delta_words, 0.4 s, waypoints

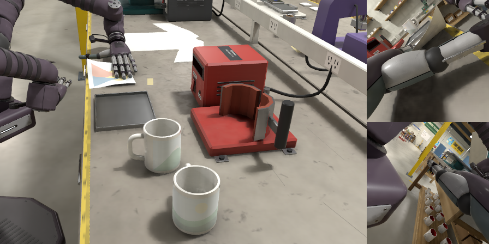R -420 586 1062, -8 89 45, -16 -46 87, 32, tips 61 118 82, 27 160 110, 4 170 117, -18 161 111, -42 137 96. L -225 540 1220, 11 94 -32, -24 34 91, 114, tips 139 3 33, 27 -160 109, 4 -172 115, -18 -161 112, -41 -136 96. Camera 1366, 1 50 87, 100 -3 0

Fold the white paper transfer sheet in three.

R right 0t500500500i500500500m500500500r500500500l499499500 L up 2 tipaway 1t500500500i500500501m500501501r500499499l500499499
